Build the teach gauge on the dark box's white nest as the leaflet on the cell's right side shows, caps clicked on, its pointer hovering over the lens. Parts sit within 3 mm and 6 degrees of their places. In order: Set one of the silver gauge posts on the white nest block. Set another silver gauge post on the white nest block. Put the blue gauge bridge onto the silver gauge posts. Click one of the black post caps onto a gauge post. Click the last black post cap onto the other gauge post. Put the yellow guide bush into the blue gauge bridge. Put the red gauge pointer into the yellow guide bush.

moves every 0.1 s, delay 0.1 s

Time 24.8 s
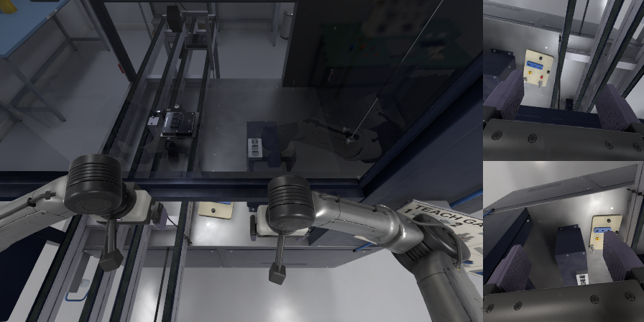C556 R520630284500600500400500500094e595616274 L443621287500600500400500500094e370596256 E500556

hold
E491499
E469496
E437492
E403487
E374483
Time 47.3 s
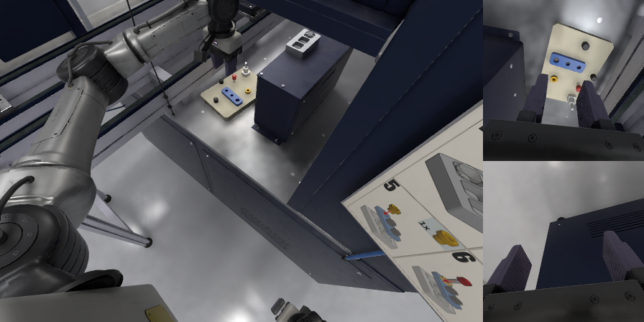C562 R537681223500600500430500571094e569647148 L490611389500600500423500564040e422582346 E545562

L477500501500496500500 B500500483
L477500501500497500500 B500500481
L475500501500496500500e477493494 B500500481
L475500500500496500500 B500500480
L474499500500496500500 B500500480
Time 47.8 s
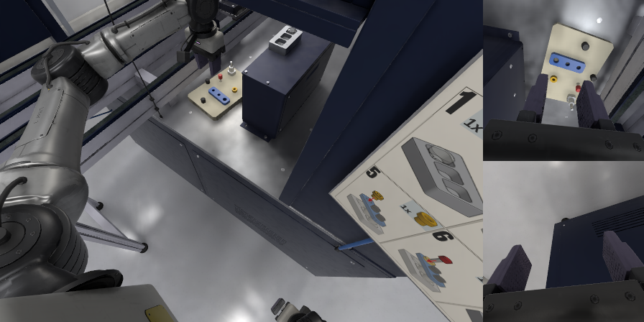C562 R531681224500600500430500572094e563647149 L473611391501600500419500559040e406580346 E545562

L473500499500496500500 B500500479
L472500499500496500500 B500500478
L471500499500495500500 B500500477
L470500499500495500500 B500500477
L469500498500495500500 B500500477
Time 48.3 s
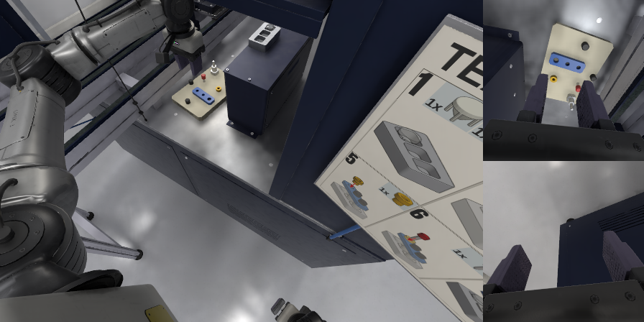C562 R533681220500600500430500571094e566647145 L460611386501600501415500552040e396577337 E545562

L469500497500495500500 B500500476
L469500496500495500500 B500500475
L468500496499495500500 B500500475
L468500495500495500500 B500500475
L467500495500495500500 B500500475
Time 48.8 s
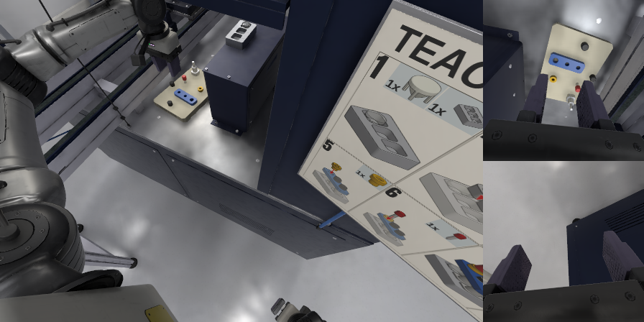C563 R539680217500600500430500572094e571646142 L450611381501600500411500545040e389571327 E545562

L467500494500495500500 B500500474
L467500493500495500500 B500500474
L467500492500495500500 B500500473
L467500492500494500500 B500500473
L467500491500494500500 B500500473
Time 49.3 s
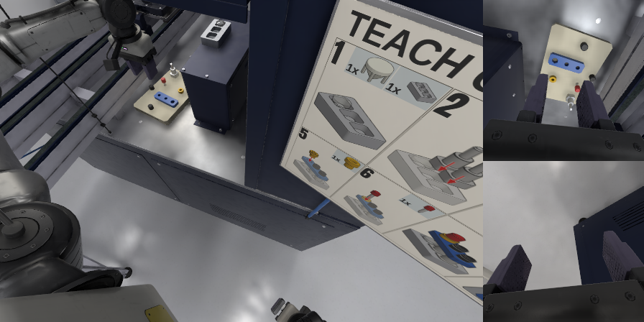C562 R536677226500600500430500571094e569642151 L429607387500600501407500536040e375559326 E545562

L467499491500495500500 B500500474
L467499490500495500500 B500500474
L467500489500495500500 B500500473
L468500488499495500500 B500500473
L468500488499494500500e486489478 B500500473
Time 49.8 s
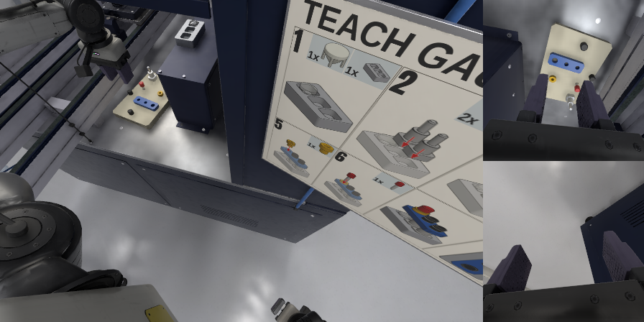C562 R532680218500600500432500574094e562646143 L414610378500600500405500530040e365554313 E545562

L469500488500494500500 B500500474
L469500487500495500500 B500500474
L469500486500495500500 B500500474
L470499486500495500500 B500500474
L471499486500495500500 B500500475
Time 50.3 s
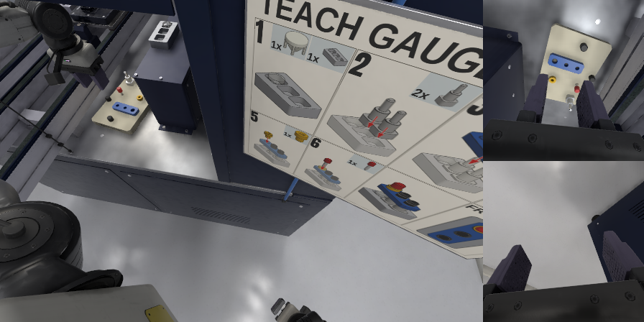C563 R535682219500600500431500572094e567647145 L398612370500600500402500519040e360549299 E545562

L472500486500495500500 B500500475
L472500486500495500500 B500500475
L472500485500495500500 B500500476
L473500484500495500500 B500500476
L474500484500495501500 B500500477
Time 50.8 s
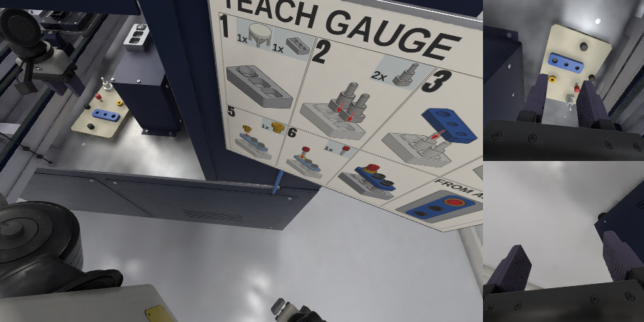C562 R534676223500600500430500572094e566642148 L381606366501600500400500509040e354539291 E545562

L476500485500495500500 B500500477
L477500485500496500500 B500500478
L477500485500496500500 B500500479
L478500485500496500500 B500500480
L479500485500496500500 B500500480
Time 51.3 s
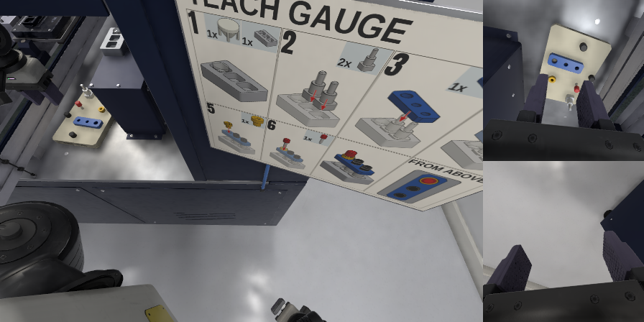C562 R532683216500600500430500571094e565648141 L366613350500600501400500500040e349543273 E545562

L480500485500496500500 B500500480
L481500486500496500500 B500500481
L482500486500496500500 B500500482
L483500486500497500500e497501485 B500500483
L484500487500497500500e497501486 B500500484
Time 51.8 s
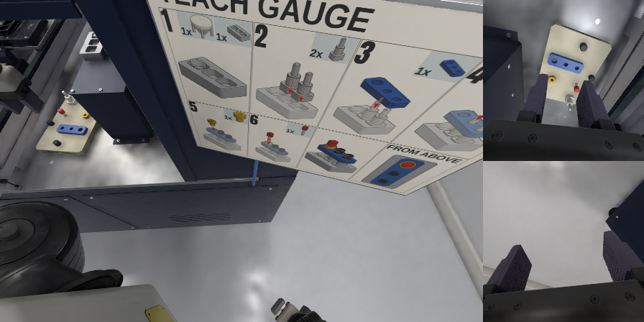C562 R534681225500600500429500570094e567647151 L356611349500600501400500493040e349540272 E545562

L485500488500497500500e498500487 B500500485
L486499488500497500500e499499488 B500500486
L487500489500497500500 B500500487
L488500489500497500500 B500500487
L489500490 B500500488
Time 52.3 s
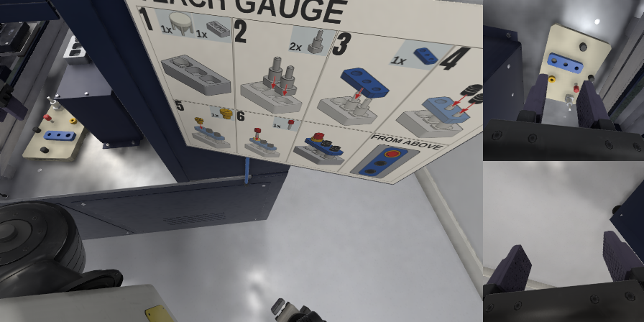C562 R537680226500600500430500571094e570646152 L354610347500600501401501488040e353539269 E545562

L491500491499498500500 B500500489
L491500492 B500500491
L492500493500498501500 B500500492
L493500493 B500500493
L494500494500499500500 B500500493
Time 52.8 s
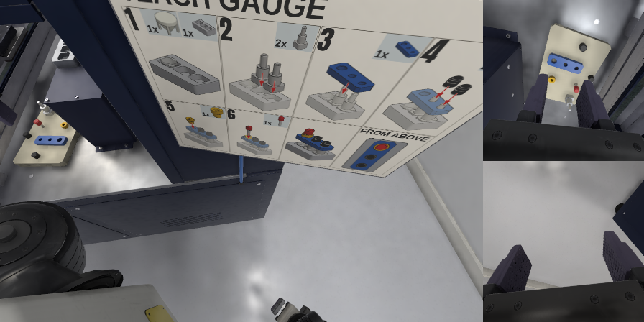C562 R533679223500600500430500571094e566645148 L346610339500600500401500486040e348538262 E545562

L495500495500499500500 B500500494
L496500497500499500500 B500500496
L497500498500499500500 B500500497
L498500498
hold
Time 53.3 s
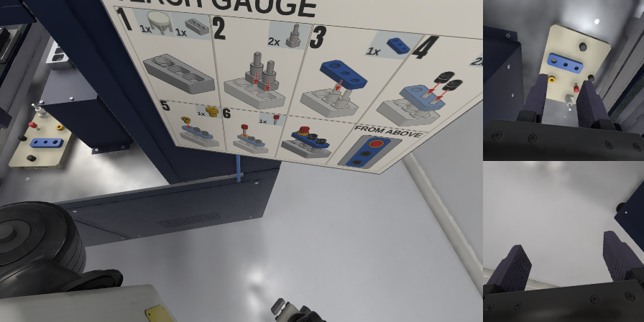C562 R533679223500600500430500571094e566645149 L343609337500600500401500484040e348538260 E545562

hold
hold
R500501500 L500501500
R500506500e500506500 L500506500e500506500
R500515500e500515500 L500515500e500515500
R500523500e500522500 L500523500e500522500
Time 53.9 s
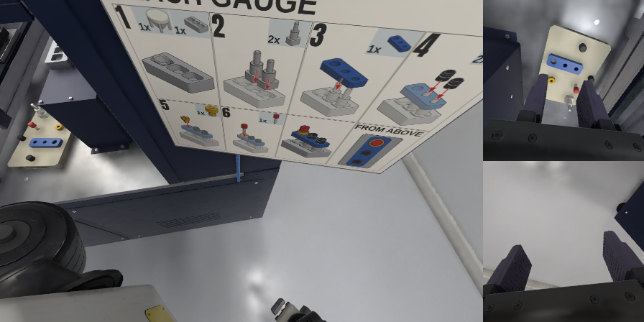C562 R533682223500600500430500571094e566647149 L343612337500600500401500484040e348540259 E545562

R500527500e499523499 L500527500e500524501
R500526500e499522499 L500526500e500524501
R500523500e500522499 L500523500e500522500
R500520500e501522500 L500520500e500521499
R500515500e501522501 L500515500e501520498
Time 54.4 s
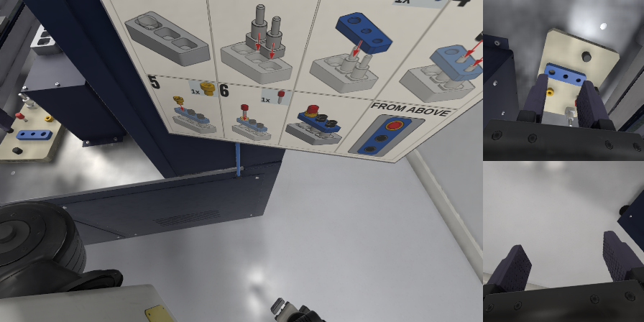C562 R532685222500600500429500571094e566650148 L342615335500600500401500483040e347542258 E545562

R500508500 L500507500
hold
hold
hold
R500500500
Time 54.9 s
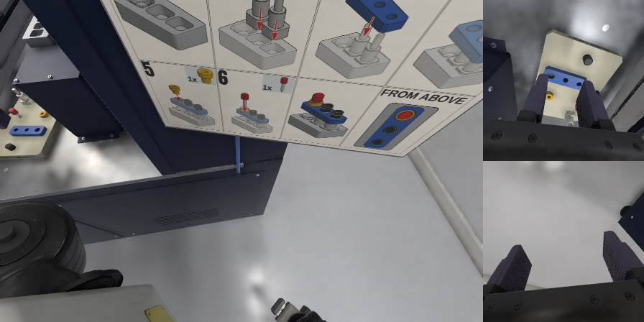C562 R529679223500600500429500570094e562644149 L338608335500600500402500483040e343537257 E545562

hold
Le496513496
Le493524493
Le492530492
Le493530494
Le494531495
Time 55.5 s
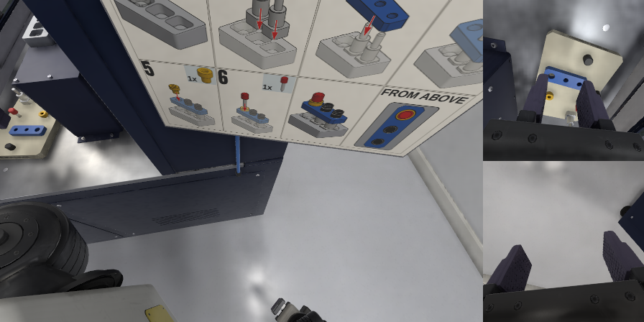C562 R529678223500600500429500570094e562644149 L338608335500600500402500483040e340547255 E545562

Le495532496
Le496532497
hold
Le499511500
hold
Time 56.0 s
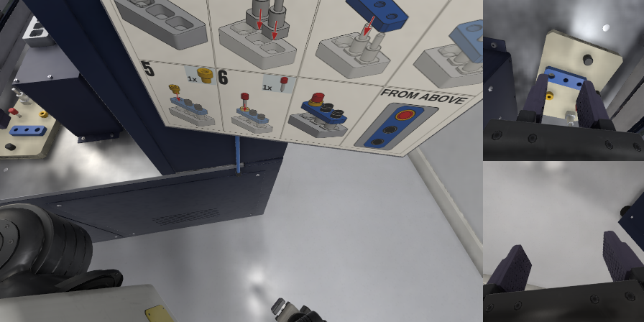C562 R529678223500600500429500570094e562644149 L338608335500600500402500483040e339560253 E545562

hold
hold
E508494
E532477
E565453
